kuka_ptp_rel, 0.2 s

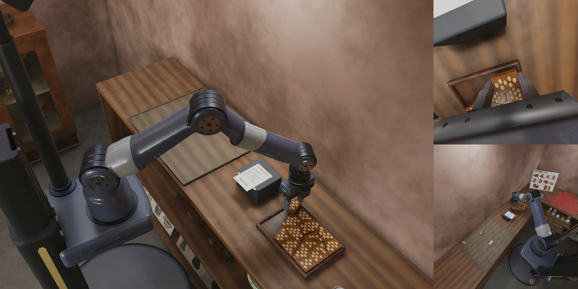R joints 25 63 55 0 61 -120, 598 -252 49, 0 0 -100, 100 8 0, 51. Torso joints 497. Base. Camera -34 -854 1130, 35 63 -69, 87 -49 0

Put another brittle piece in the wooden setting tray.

PTP_REL {A1 -0.03, A2 0.43, A3 -0.19, A4 0.00, A5 -0.23, A6 0.03}
GRIP(46.5)
